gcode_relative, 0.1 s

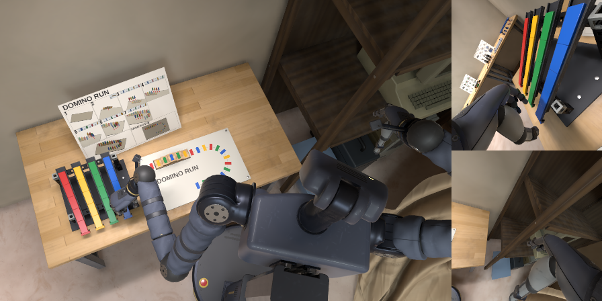R 350 -175 586, 0 0 -100, 100 0 0, 96, tips 15 -12 123, 21 106 124, 4 106 125, -13 107 122, -28 104 102. L 91 554 98, -23 -14 -96, 43 -90 2, 35, tips 15 -13 124, 15 -81 126, 6 -43 74, -10 -40 66, -22 -39 59. Base. Camera -185 245 1470, 39 -1 -92, 19 -98 9

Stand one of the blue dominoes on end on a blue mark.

T2 G91 G1 X-0.1 Y1.4 Z-2.9 A0.2 B0.6 C2.4 S34.6
